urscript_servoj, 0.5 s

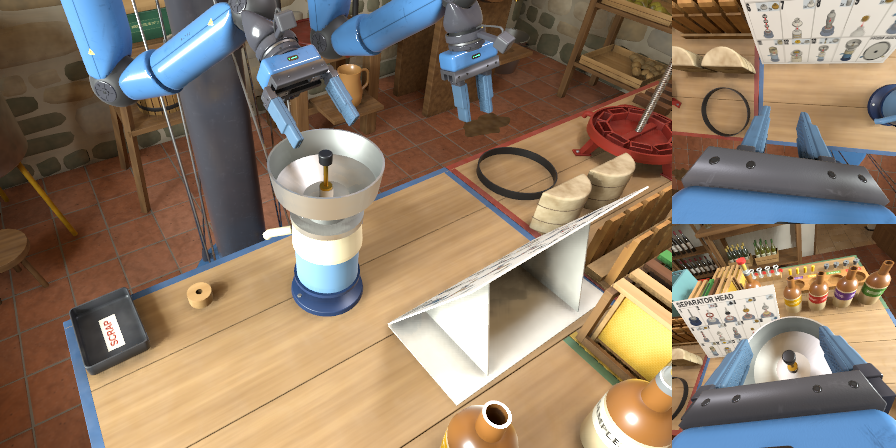R joints -47 -9 133 -35 -78 -146, 445 -3 385, 84 8 -54, 9 -100 -1, 94. L joints 20 -3 129 0 -106 151, 434 344 302, 32 12 -94, -13 -98 -17, 39. Torso joints 815. Base. Camera 987 -316 776, -61 38 -69, 52 85 1
servoj([-0.8270, -0.1499, 2.3292, -0.6072, -1.3657, -2.5407]) # right
rq_move(0) # right
servoj([0.3468, -0.0464, 2.2435, -0.0045, -1.8445, 2.6364]) # left
rq_move(150) # left
set_torso([0.815])
set_base([0.000, 0.000, 0.0000])

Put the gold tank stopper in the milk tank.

halt
